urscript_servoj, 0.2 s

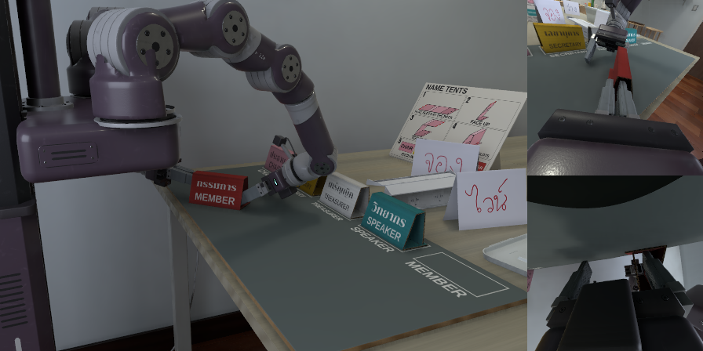R joints -20 80 23 45 -118 -71 -147, 405 136 31, -47 72 -52, -83 -55 -1, 94. L joints 69 74 31 99 -112 -68 157, 281 228 61, 64 -74 -19, -76 -65 -1, 10. Torso joints 724. Base. Camera -90 -911 400, 43 86 -27, 89 -45 0
servoj([-0.3491, 1.3897, 0.4015, 0.7850, -2.0571, -1.2336, -2.5693]) # right
rq_move(0) # right
servoj([1.2085, 1.2941, 0.5378, 1.7340, -1.9504, -1.1944, 2.7343]) # left
rq_move(228) # left
set_torso([0.724])
set_base([0.000, 0.000, 0.0000])

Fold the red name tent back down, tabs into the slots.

servoj([-0.3501, 1.3886, 0.4062, 0.7857, -2.0540, -1.2245, -2.5819]) # right
servoj([1.2612, 1.2872, 0.5207, 1.7329, -2.0132, -1.1830, 2.7689]) # left
set_base([0.000, 0.000, 0.0001])
